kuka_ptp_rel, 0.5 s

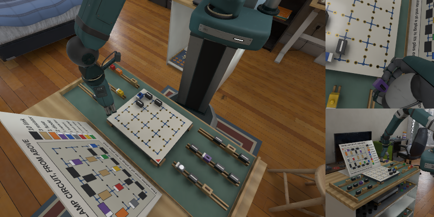R joints 28 55 85 40 -72, 520 -271 103, -43 -42 -80, 57 56 -60, 11, tips 18 52 119, 23 77 99, 5 79 104. Torso joints 716. Base. Camera 785 68 599, -53 -20 -83, -43 90 5

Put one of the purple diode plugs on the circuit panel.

PTP_REL {A1 -5.62, A2 -2.08, A3 4.57, A4 -2.39, A5 -12.48}
GRIP(0.0)
